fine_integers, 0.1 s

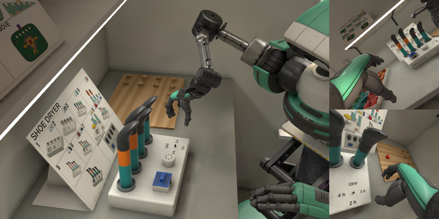R 481 -263 131, 1 0 -100, 23 -97 0, 58, tips 15 10 124, 24 83 125, 6 83 125, -10 40 66, -21 39 59. L 553 246 201, 41 -46 -79, -52 59 -62, 96, tips 15 12 123, 21 -106 124, 4 -106 125, -13 -107 122, -28 -104 102. Base. Camera 1035 565 806, -43 -72 -54, -86 51 1
48102,-26327,13070,-31175,-3555,-88,5782,1538,1019,12423,2366,8335,12533,576,8267,12468,-976,3993,6581,-2096,3902,5924,55304,24561,20105,-9883,25821,-8927,9600,1505,1198,12309,2108,-10567,12423,399,-10621,12529,-1253,-10689,12155,-2812,-10443,10219,0,0,0

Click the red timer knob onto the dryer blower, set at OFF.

46094,-30440,12844,-31179,-4142,-5,5734,1565,1009,12424,2363,8355,12533,571,8244,12467,-980,4007,6568,-2123,3947,5889,55315,24549,20105,-9888,25823,-8905,9600,1503,1198,12309,2112,-10566,12424,398,-10619,12530,-1256,-10691,12154,-2814,-10441,10220,-1,-8,1
